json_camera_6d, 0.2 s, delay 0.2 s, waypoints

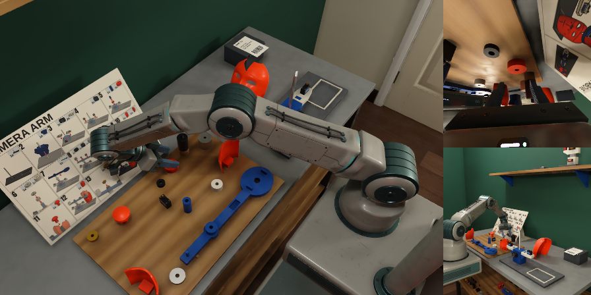R -154 28 1104, 61 17 77, -51 -67 55, 54. Base. Camera 946, 0 -63 -78
{"arm": {"position": [-0.154, 0.028, 1.104], "rotation": [-0.606, 0.726, 0.325, -0.506, -0.667, 0.547], "gripper": 0.054}, "base": [0.000, 0.000, 0.000]}

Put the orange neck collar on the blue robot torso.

{"arm": {"position": [-0.155, 0.035, 1.115], "rotation": [-0.607, 0.725, 0.324, -0.506, -0.668, 0.546], "gripper": 0.054}, "base": [0.000, 0.000, 0.000]}
